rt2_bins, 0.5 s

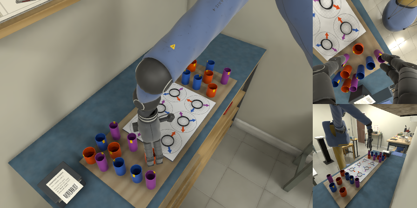R 552 -521 173, -1 1 -100, -12 99 1, 100, tips 0 -66 177, 15 56 178, -15 56 178. Camera 583 -109 887, -9 -65 -76, -99 13 0

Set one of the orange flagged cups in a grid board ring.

0 123 104 100 126 127 138 138 128 139 128 128 121 128 128 121 128
